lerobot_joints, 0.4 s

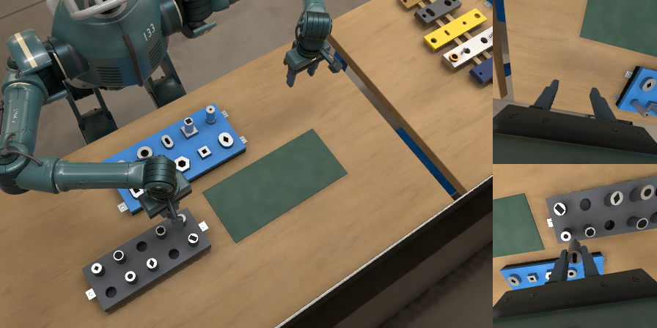R joints 107 26 -95 84 -75 94 -127, 501 -104 136, 0 0 -100, 8 -100 0, 24. L joints 114 79 -91 113 -76 109 -143, 360 379 156, 0 0 -100, 1 -100 0, 60. Torso joints 256. Base. Camera 882 -210 1253, -31 27 -91, 53 84 6
{"right_j1.pos": 107.2, "right_j2.pos": 26.0, "right_j3.pos": -94.7, "right_j4.pos": 83.8, "right_j5.pos": -75.0, "right_j6.pos": 94.4, "right_j7.pos": -126.7, "right_grip.pos": 22, "left_j1.pos": 114.4, "left_j2.pos": 79.3, "left_j3.pos": -91.3, "left_j4.pos": 113.0, "left_j5.pos": -76.1, "left_j6.pos": 109.0, "left_j7.pos": -143.2, "left_grip.pos": 54, "t1.pos": 255.9, "forward.pos": 0.0, "left.pos": 0.0, "turn_left.pos": 0.0}

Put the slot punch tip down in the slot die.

{"right_j1.pos": 108.8, "right_j2.pos": 26.2, "right_j3.pos": -92.7, "right_j4.pos": 100.1, "right_j5.pos": -72.1, "right_j6.pos": 92.7, "right_j7.pos": -114.7, "right_grip.pos": 0, "left_j1.pos": 114.5, "left_j2.pos": 79.3, "left_j3.pos": -91.3, "left_j4.pos": 113.0, "left_j5.pos": -76.1, "left_j6.pos": 109.0, "left_j7.pos": -143.2, "left_grip.pos": 54, "t1.pos": 255.8, "forward.pos": -0.2, "left.pos": 0.1, "turn_left.pos": 0.0}
